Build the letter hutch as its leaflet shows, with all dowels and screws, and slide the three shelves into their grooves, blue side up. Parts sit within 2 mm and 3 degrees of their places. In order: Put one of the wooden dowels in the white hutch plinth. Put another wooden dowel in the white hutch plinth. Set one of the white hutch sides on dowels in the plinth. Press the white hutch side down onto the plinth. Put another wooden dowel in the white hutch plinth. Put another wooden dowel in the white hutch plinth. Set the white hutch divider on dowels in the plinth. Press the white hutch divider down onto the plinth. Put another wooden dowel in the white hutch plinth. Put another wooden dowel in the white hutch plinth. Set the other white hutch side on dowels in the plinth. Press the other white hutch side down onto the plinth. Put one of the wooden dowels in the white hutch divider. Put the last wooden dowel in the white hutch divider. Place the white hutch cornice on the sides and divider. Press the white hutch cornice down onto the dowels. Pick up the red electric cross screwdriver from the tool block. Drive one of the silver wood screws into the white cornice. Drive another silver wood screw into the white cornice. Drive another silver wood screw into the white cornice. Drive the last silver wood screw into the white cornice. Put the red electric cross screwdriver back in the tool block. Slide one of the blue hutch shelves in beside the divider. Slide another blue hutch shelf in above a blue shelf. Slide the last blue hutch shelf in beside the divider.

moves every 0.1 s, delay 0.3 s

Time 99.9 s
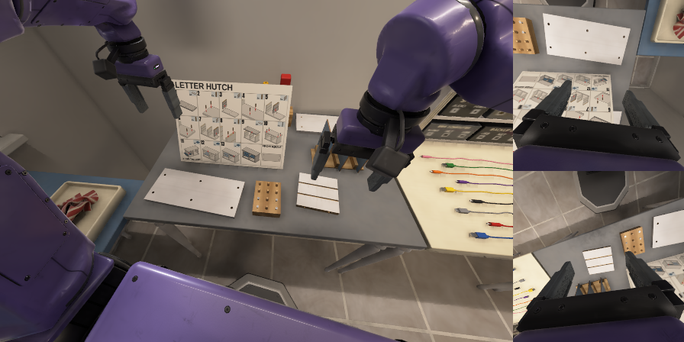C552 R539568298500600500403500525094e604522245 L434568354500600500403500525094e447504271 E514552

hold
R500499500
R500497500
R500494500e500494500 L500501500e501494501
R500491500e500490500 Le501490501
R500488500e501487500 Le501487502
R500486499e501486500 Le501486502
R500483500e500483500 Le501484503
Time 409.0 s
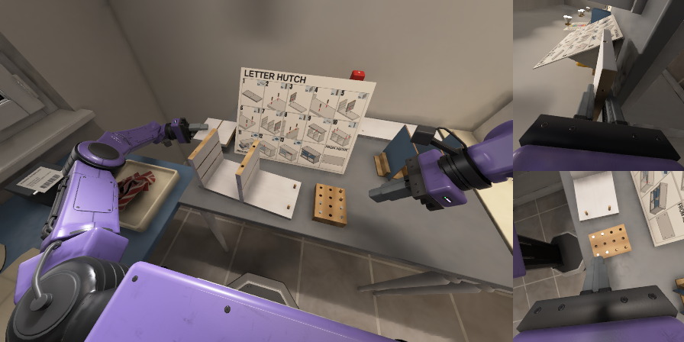C552 R566589300456588517537501593000e631577227 L449615395600500508500600500019e404578316 E514552

Re500479490 L500477500e500478500
Re500478490 L500474500e500477500
Re500476490 L500474500e500476500
Re500475491 L500473499e499475500
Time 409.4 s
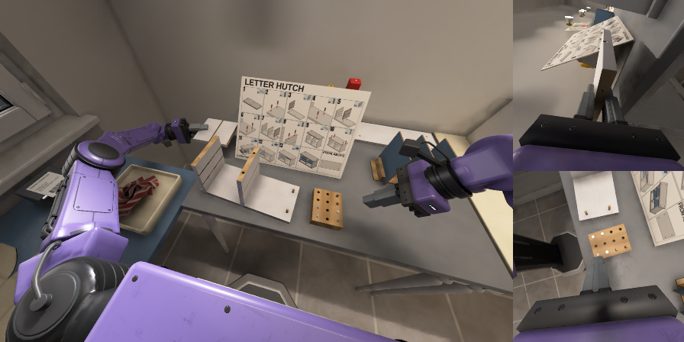C552 R566597300456588517537501593000e631578224 L449615395600500508500600500019e404577316 E514552

Re500474491 L500474499e500474500
Re500474492 L501473499e500474500
Re500474493 L501473500e500474500
Re500476494 L500473500e500475500
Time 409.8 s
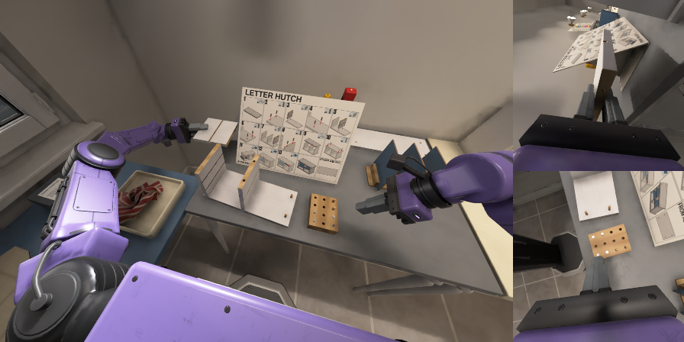C552 R566606300456588517537501593000e631578220 L449615395600500508500600500019e404577316 E514552

Re500477495 L500473500e500475500
Re500477496 L500473500e500475500
Re500477497 L500474499e500475500
Re500478497 L500476499e500476500
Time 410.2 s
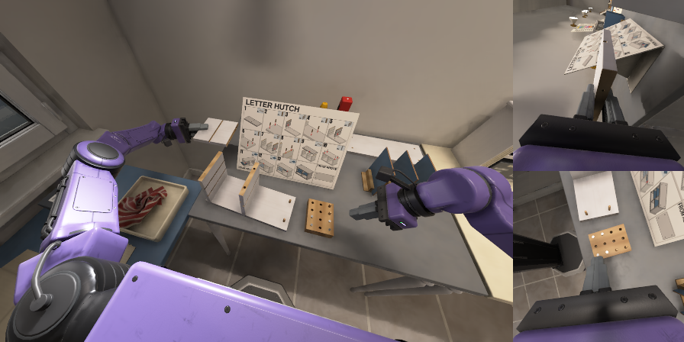C552 R566616300456588517537501593000e631579218 L449614395600500508500600500019e404577316 E514552

Re500479498 L500477499e501478500
Re500479499 L500479500e502480501
Re500482499 L500480500e501481501
R500499500e500485499 L500483499e500483500
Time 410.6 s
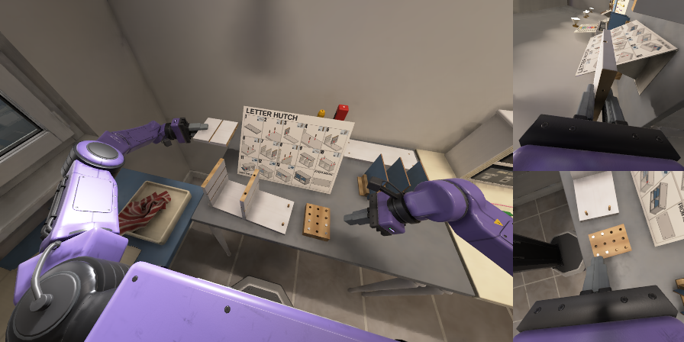C552 R566625300456588517537501593000e631580217 L449615395600500508500600500019e404577316 E514552

Re500488500 L500484499e500485500
Re500489500 L500486500e500487500
R500499499e500491500 L501488500e500490500
Re500493500 L501490500e500491500
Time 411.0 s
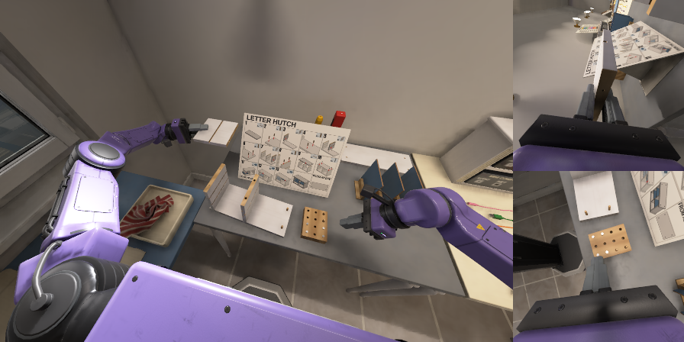C552 R566632300456588517537501593000e631581217 L449615395600500508500600500019e405578316 E514552

Re500494500 L500492500e500494499
L500495499e500496500
hold
hold
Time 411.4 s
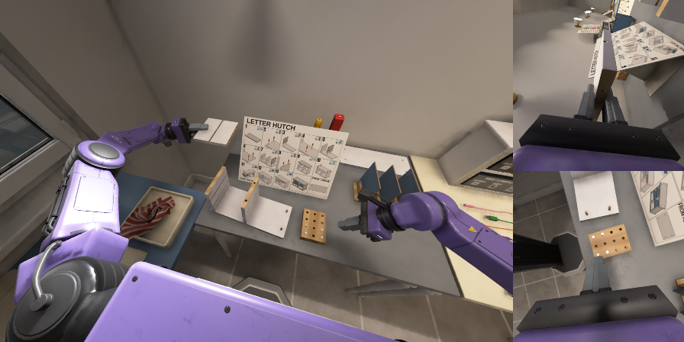C552 R566635300456588517537501593000e631581217 L449615395600500508500600500019e405577316 E514552

hold
hold
L499495495
L497490489
L495482480
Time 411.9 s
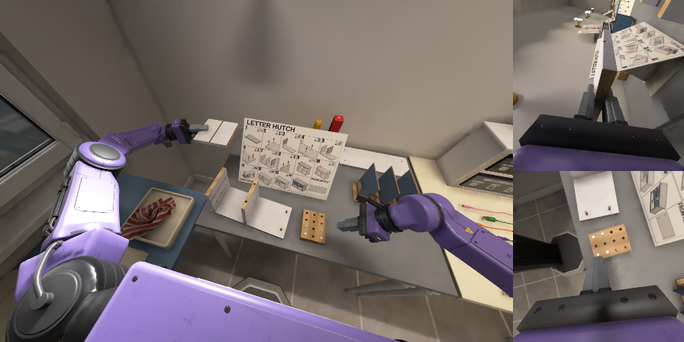C552 R566637300456588517537501593000e631582217 L449616395600500508500600500019e405578316 E514552

L496477473501502501500
L501479471504505505500
L506485473507509510500
L510491477509511513500
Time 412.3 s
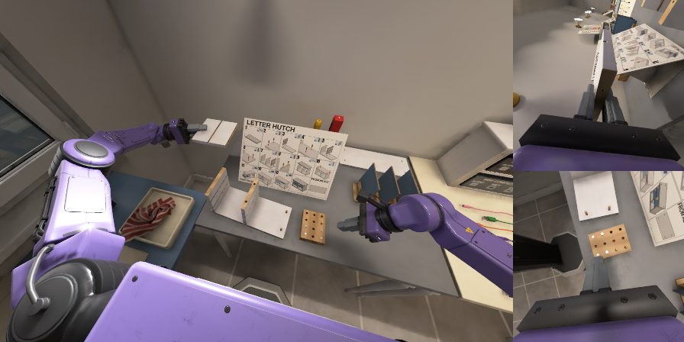C552 R566636300456588517537501593000e631581217 L448612390600500508500600500019e397570311 E514552

L512494479509511514500
L513495480509511514500
L513495479509511514500
L512494479509512514500
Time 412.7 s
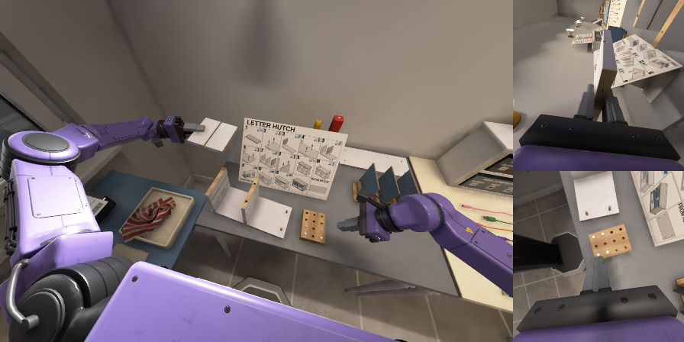C552 R566636300456588517537501593000e631582217 L450607382599510500490599508019e393563308 E514552

L512495479509512514500
L511495479509511514500
L512496479509511513500
L511495480509511513500e509474493
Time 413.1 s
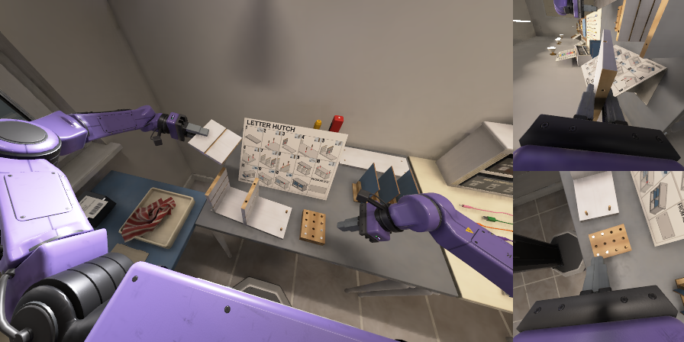C552 R566636300456588517537501593000e631582217 L455605374595529489474594522019e393554305 E514552

L511495480509511514500e511473493
L511494481509511514500
L512493482508511514500
L511494482508511514500
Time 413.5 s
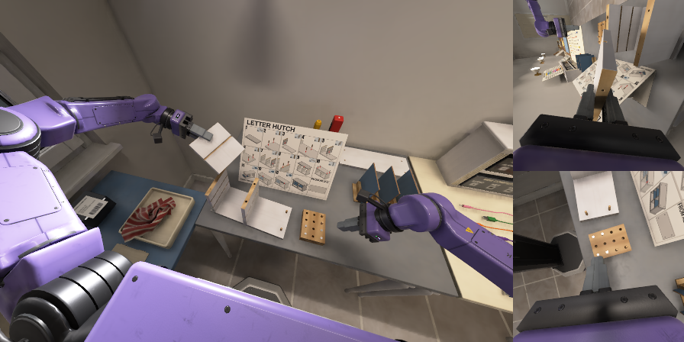C552 R566636300456588517537501593000e631581217 L459604367586547480462585538019e395545302 E514552

L511495483509511513500
L513496484510513509500
L514497486510515504500
L515498487510517501500
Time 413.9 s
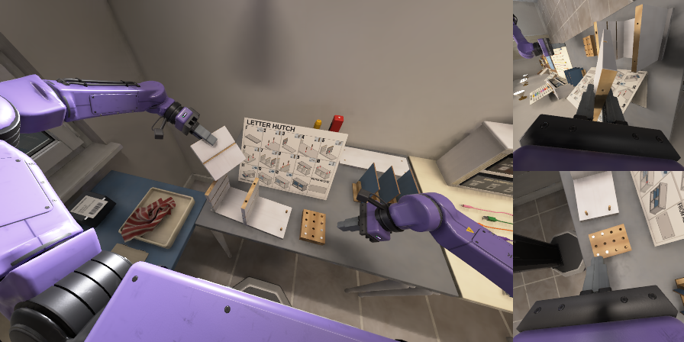C552 R566636300456588517537501593000e631581217 L463602359570567475453569555019e401533298 E514552

L515498488509517500500
L515498488509517500500
L516497488510517500500
L516497488510517500500
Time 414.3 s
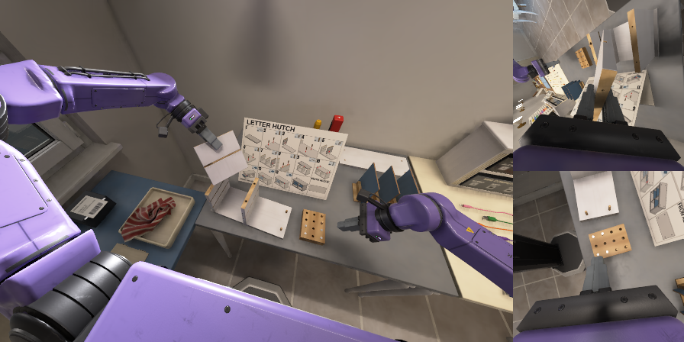C552 R565636300456588517537501593000e631581217 L468601354561575472462558572019e403530298 E514552

L515497489510517500500
L514498488510517500500
L514499488510517500500
L515498488510517500500
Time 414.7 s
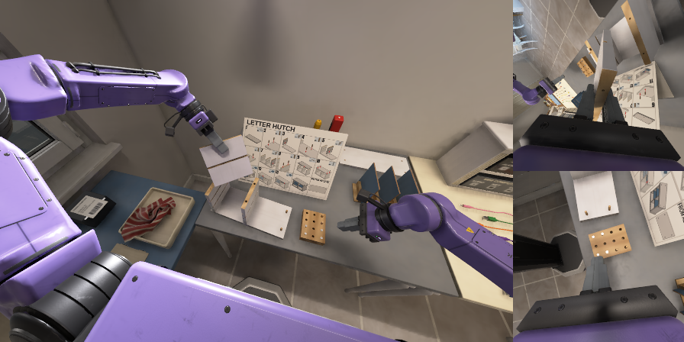C552 R565636300456588517537501593000e631581217 L474600350554579469479548585019e406528298 E514552

L515498488510517500500
L515498488510517500500
L515498488510517500500
L515498489510517500500
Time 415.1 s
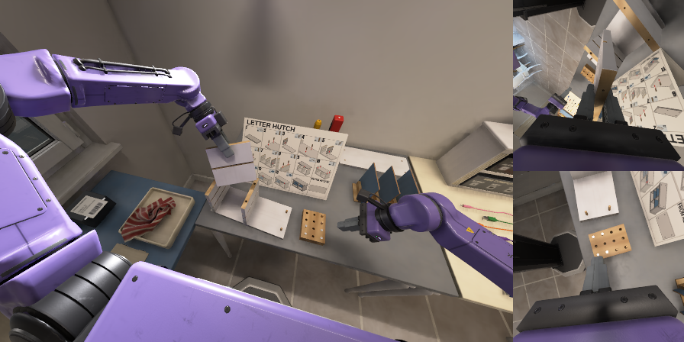C552 R566636300456588517537501593000e631581217 L480600345547583469499536593019e409526298 E514552

L514499490510516500500
L510499493506511500500
L505499497503505500500
hold
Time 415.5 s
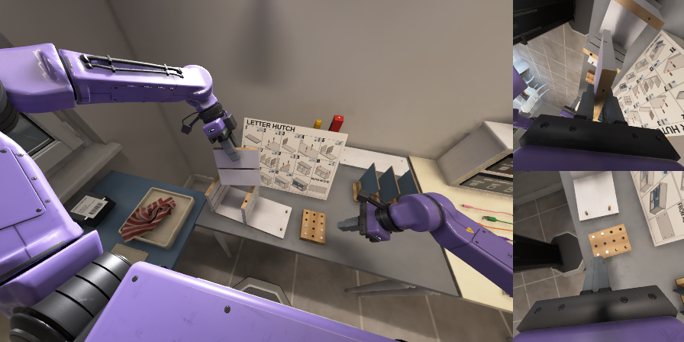C552 R566636300456588517537501593000e631581217 L485600341540587471520523595019e411524298 E514552

hold
hold
L505499495503506500500
L511499492507512501500
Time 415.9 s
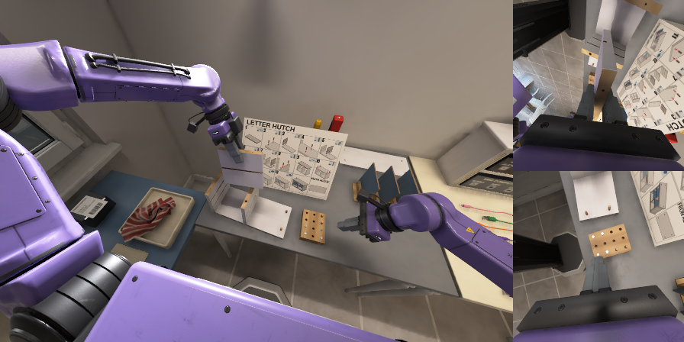C552 R565636300456588517537501593000e631581217 L487600340537588472526519595019e412524298 E514552

L515498489510516501500
L516498489511517500500
L516498489510517500500
L516499489509517500500
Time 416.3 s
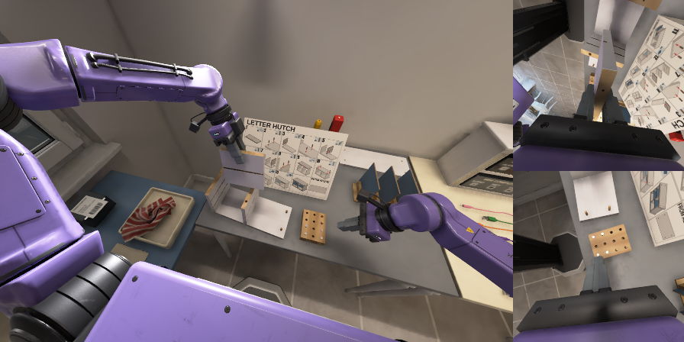C552 R566636300456588517537501593000e631581217 L490600338534590473535514593019e414523298 E514552

L516499490507518500500
L517500489505519500500
L517501489502519499500
L517503490501519499500
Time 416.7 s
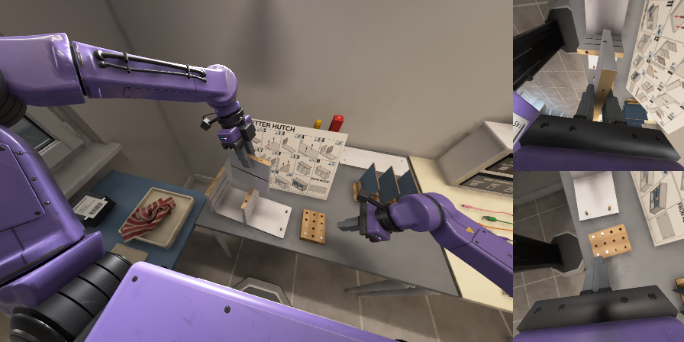C552 R566636300456588517537501593000e631581217 L496599334529593478555503584019e418521298 E514552

L516504491500520499500
L517503491500520500500
L517503491500520500500
L518503491500519500500
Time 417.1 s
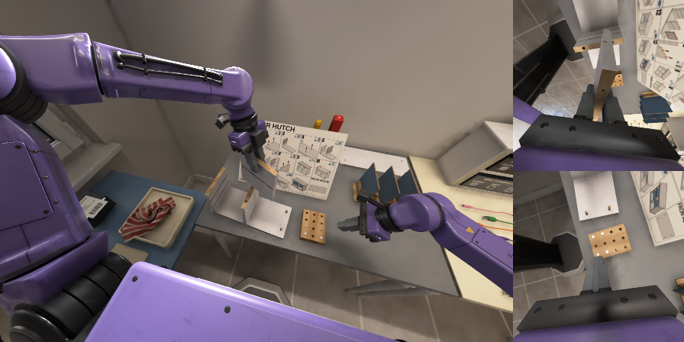C552 R565636300456588517537501593000e631581217 L502600331523594475574500567019e423523302 E514552

L517503491500519500500
L517503491500520500500
L517503491500520499500
L518503491500520499500
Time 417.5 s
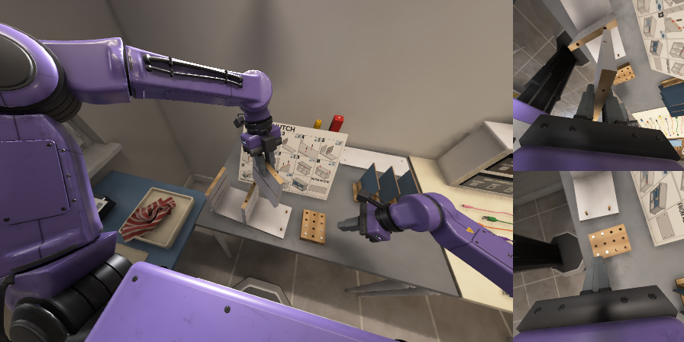C552 R565636300456588517537501593000e631581217 L508602327516594469589500546019e430525306 E514552

L518504491500520500500
L517504491500520500500
L517504492500519500500
L516503492500519499500
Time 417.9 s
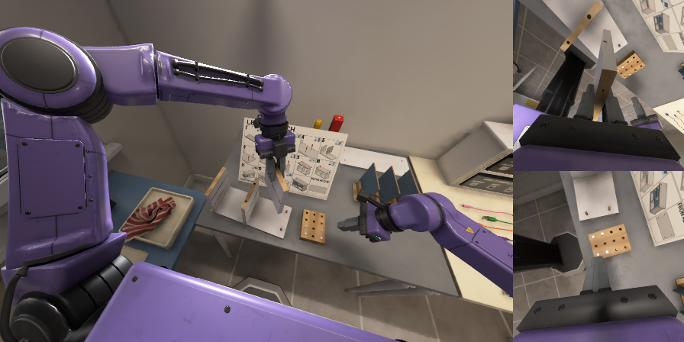C552 R566636300456588517537501593000e631581217 L515603324507594466598500522019e439528309 E514552

L516503492500519500500
L516502492500520500500
L517503493500520500500
L517504493500519499500
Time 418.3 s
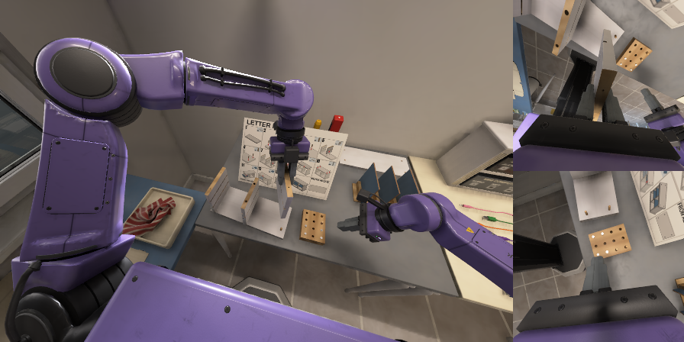C552 R565636300456588517537501593000e631581217 L521605321499594466600500496019e447531311 E514552

L515513494500516500500
L512522495500512500500
L509536497500507500500
L507545499
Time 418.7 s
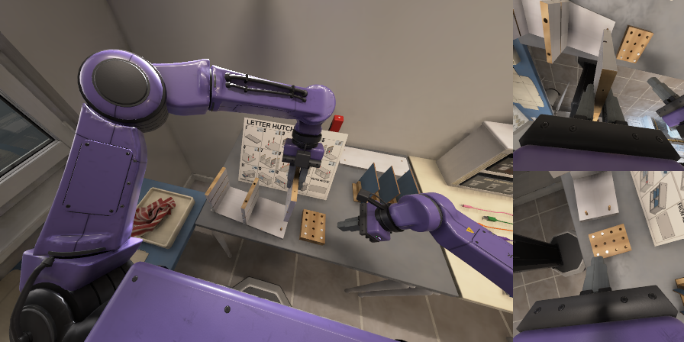C552 R565636300456588517537501593000e631581217 L527606318490594467596500471019e456534311 E514552

L505550499
L503547499
L502537499
L501525499
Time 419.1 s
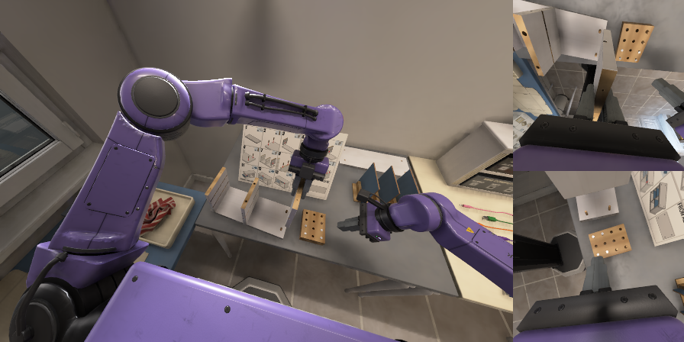C552 R565636300456588517537501593000e631581217 L531620317487594468593500463019e462542314 E514552

L501513499
hold
L500500500
hold
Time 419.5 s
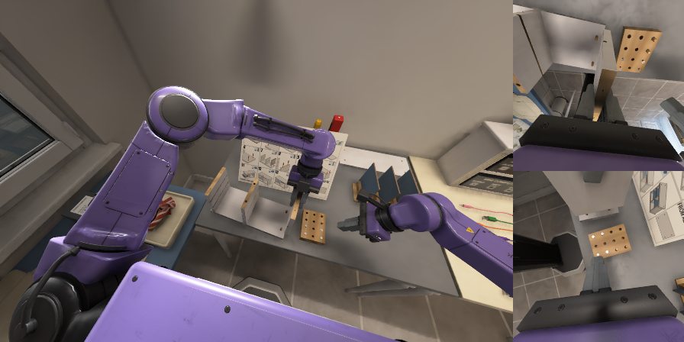C552 R565636300456588517537501593000e631581217 L532633317487594468593500463019e464548316 E514552

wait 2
L498500500
L496501501
L492504502
L489506502499500499500
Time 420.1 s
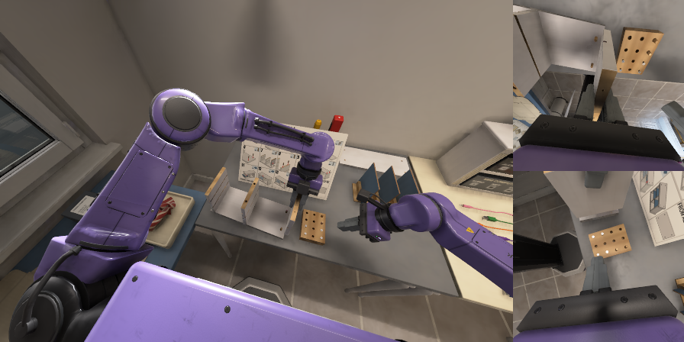C552 R565636300456588517537501593000e631581217 L532634317487594468593500463019e465548316 E514552

L488508502e488505506
L489508502
L492507501
L495505501
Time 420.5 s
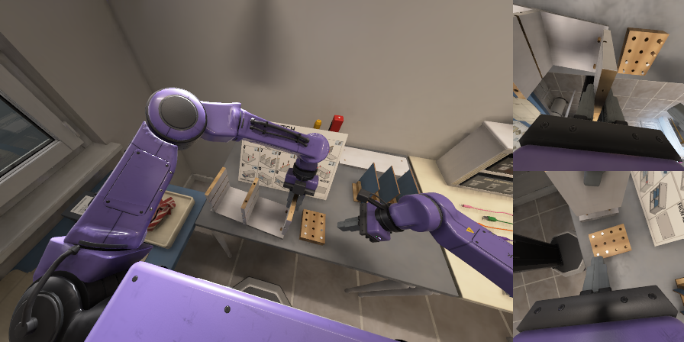C552 R565636300456588517537501593000e631581217 L528636318488594467593499463019e461548317 E514552

L498503500
hold
hold
hold
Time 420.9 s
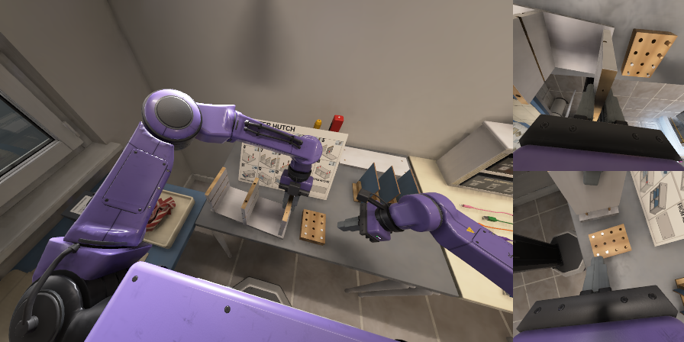C552 R565636300456588517537501593000e631581217 L526638318488594467593499463019e460549318 E514552

L500499501
hold
L500500501
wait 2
L500499500
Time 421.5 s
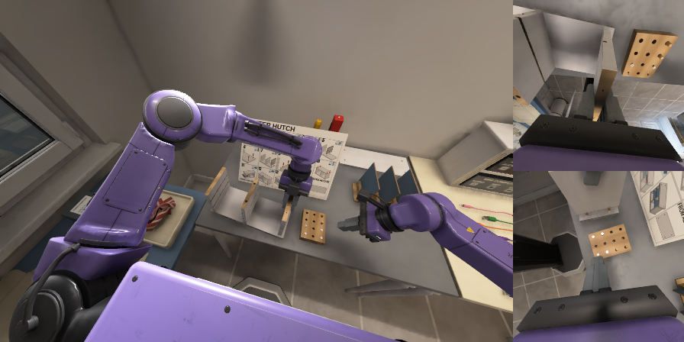C552 R565636300456588517537501593000e631581217 L526638318488594467593499463019e460549318 E514552

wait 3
L500500500
L500501500
hold
L500501499
hold
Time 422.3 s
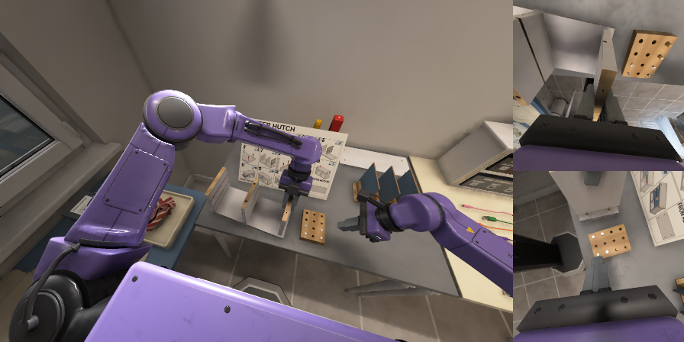C552 R565636300456588517537501593000e631581217 L526639318488594467593499463019e460550318 E514552

L499501499
L499501500
hold
L500501500
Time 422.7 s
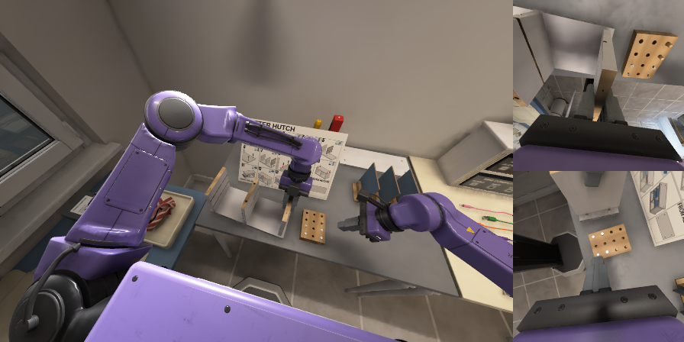C552 R565636300456588517537501593000e631581217 L526639318488594467593499463019e460550318 E514552

L500501500
L500501500
L500502500
L500503500
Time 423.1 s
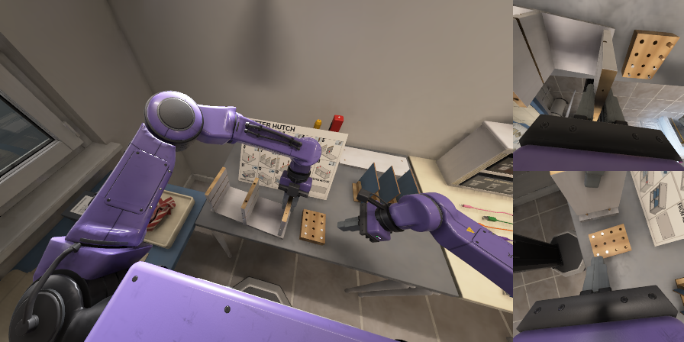C552 R565636300456588517537501593000e631581217 L526640318488594467593499463019e460550318 E514552

hold
L500504500
hold
L500504500
L500504500
L500505500
hold
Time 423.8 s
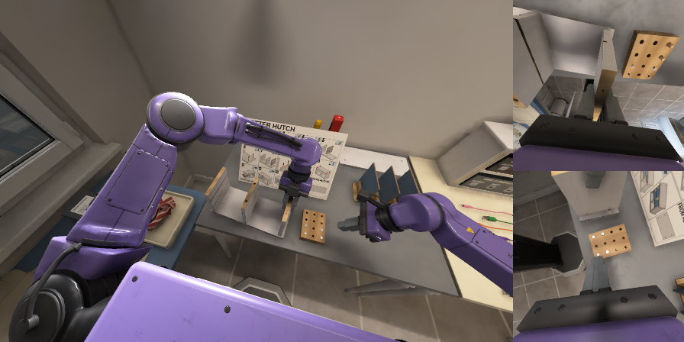C552 R566636300456588517537501593000e631581218 L527640319488594467593499463019e461551319 E514552

L500500501500500500500
L500499500
hold
hold
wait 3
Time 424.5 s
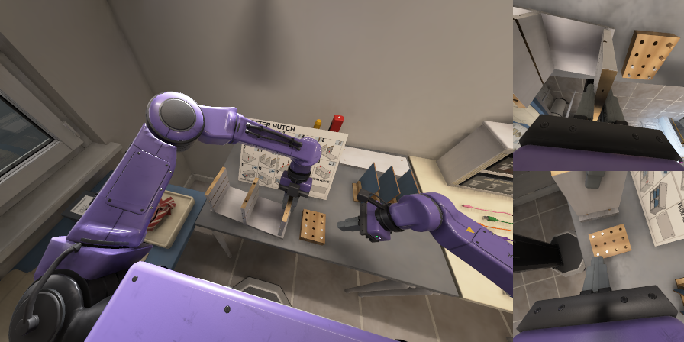C552 R565636300456588517537501593000e631581217 L526640318488594467593499463019e460550318 E514552

L500500500
L500501500
L500502500
hold
L500503501
L499504500
hold
L499505500
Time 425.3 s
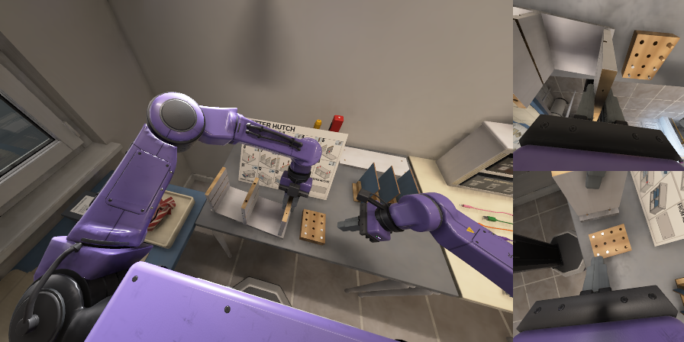C552 R566636300456588517537501593000e631581218 L527640319488594467593499463019e461551319 E514552

L499506500
hold
L500507500
L500508500
hold
L500509500
hold
L500510500
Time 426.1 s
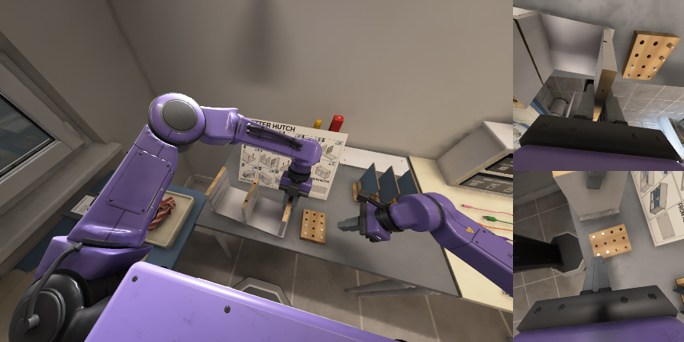C552 R566636300456588517537501593000e631581218 L527641319488594467593499463019e461551319 E514552

hold
L500511500
hold
L500512500
hold
L500512500
R501501502 L500500501
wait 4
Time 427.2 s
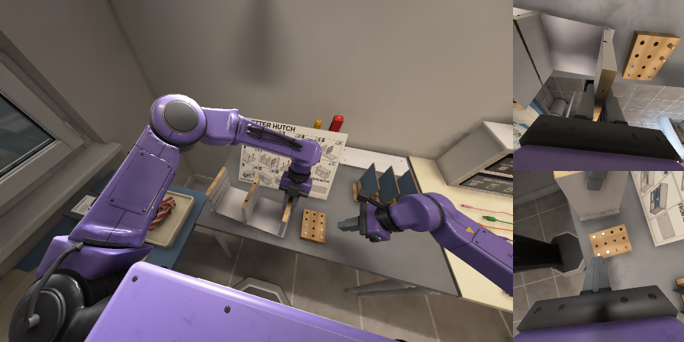C552 R566636300456588517537501593000e631581218 L527641319488594467593499463019e461551319 E514552

hold
L499501498500501500515
L499501498500501500509
hold
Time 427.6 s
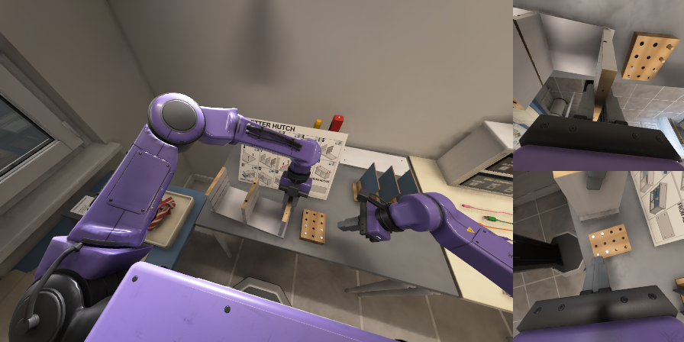C552 R565636300456588517537501593000e631581217 L527641319488594467593499463019e461551318 E514552

hold
hold
hold
hold
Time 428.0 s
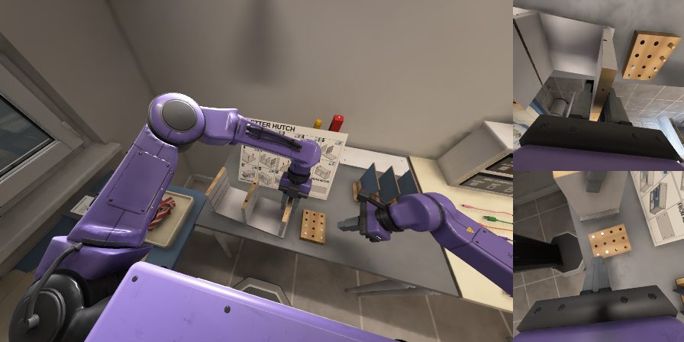C552 R565636300456588517537501593000e631581217 L526641318488594467593499463028e461551318 E514552

hold
L500497501
L501492503
L502485506500499500500
L503479508
L504475510
L504475512501500499493
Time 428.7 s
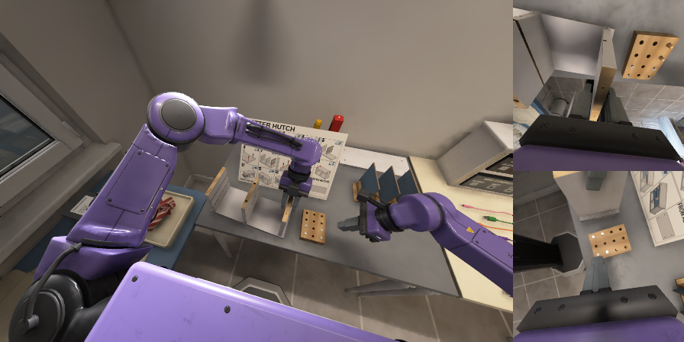C552 R565636300456588517537501593000e631581217 L527639319488594467593499463028e461550318 E514552

L505482512504500498500
L505489513509500497493
L505496513512500496500
L504499513514500495494
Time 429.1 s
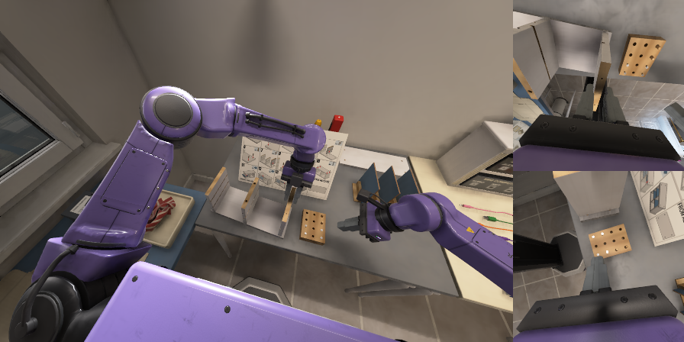C552 R565636300456588517537501593000e631581217 L528630323489594469593499463021e460546317 E514552

L505501513514500495500
L505501514514500495494
L505502513513500495500
L504503511512500496500
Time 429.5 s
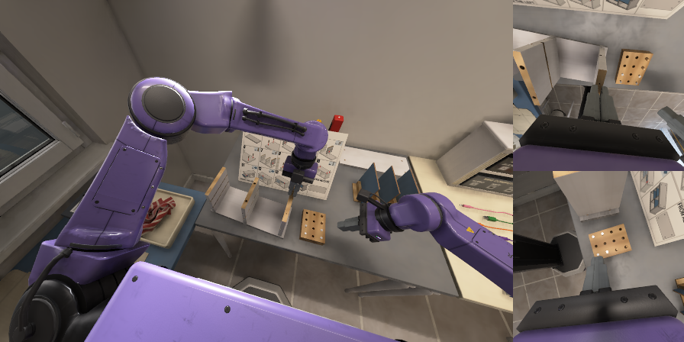C552 R565636300456588517537501593000e631581217 L530629328494598482593499463006e459543316 E514552

L502505507
L501506503504500499500
L500505500
hold
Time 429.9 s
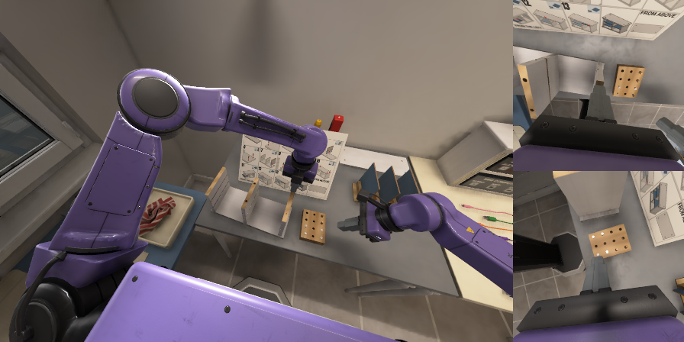C552 R565636300456588517537501593000e631581217 L532630332500600499593500463000e459539313 E514552

L499501500
hold
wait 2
R495499501
R489497502
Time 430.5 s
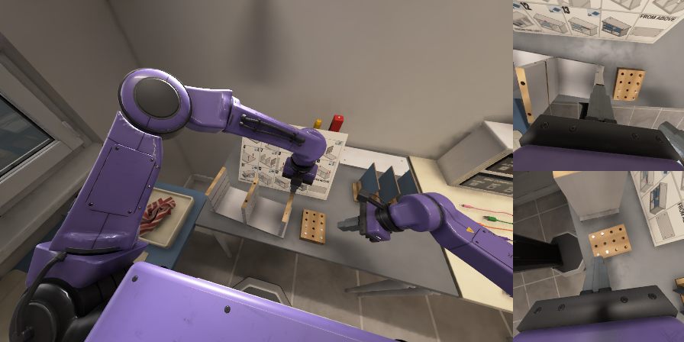C552 R565636300456588517537501593000e631581217 L532632333500600500593500463000e459539314 E514552

R477493503
R468490504
R461487505
R459485506
R459484506
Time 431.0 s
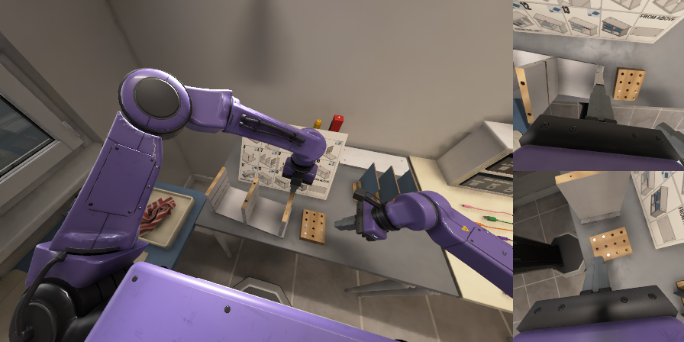C552 R562635300456588517537501593000e631583220 L532632333500600500593500463000e459539314 E514552

R459484506501500499500e488518540
R459485505e486517541
R459485504e483515542
R459490505
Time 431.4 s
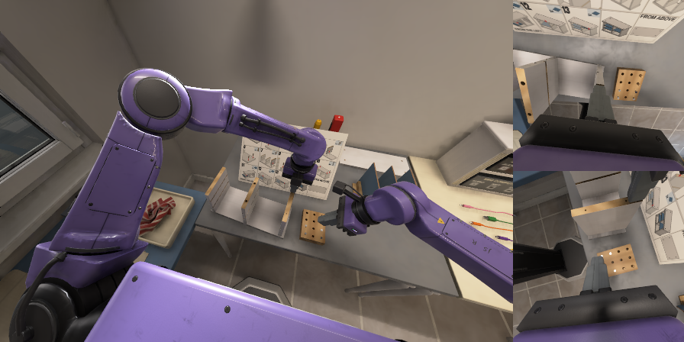C552 R545629303456588517537501593000e628591236 L532632332500600500593500463000e459539313 E514552

R459496506
R461506507
R466513507
R477515506
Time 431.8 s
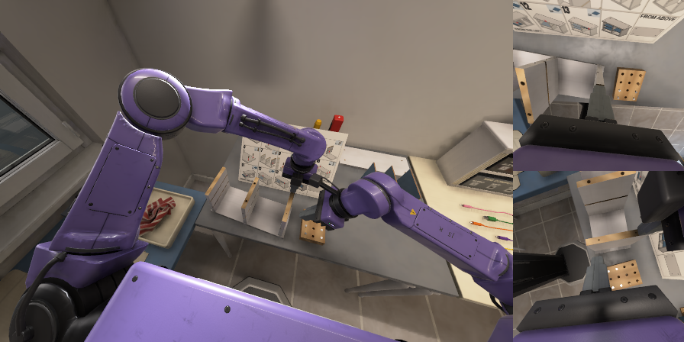C552 R532624304457589518537500593000e623595248 L532632333500600500593500463000e459539313 E514552

R488514503
hold
hold
hold
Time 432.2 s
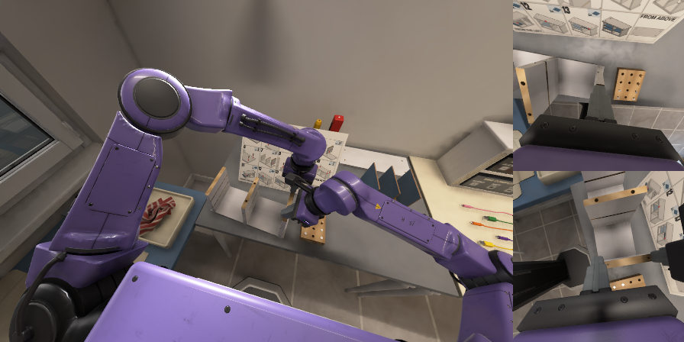C552 R519628307457589517537500593000e615599260 L532632332500600500593500463000e459539313 E514552

R500500500
hold
hold
hold
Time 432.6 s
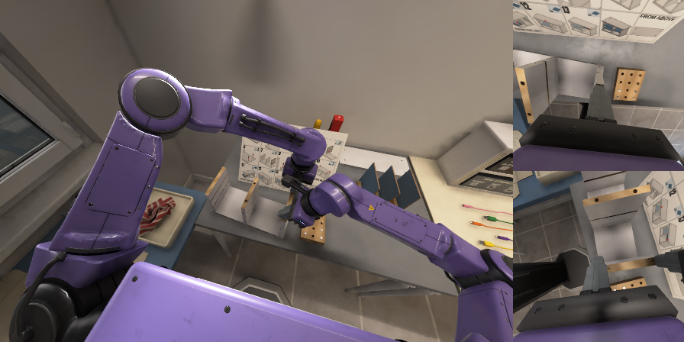C552 R518630308457588518537500593000e615600260 L532632332500600500593500463000e459539314 E514552

R502501499 L501501499
R503502499 L501502499
R502502499
hold
hold
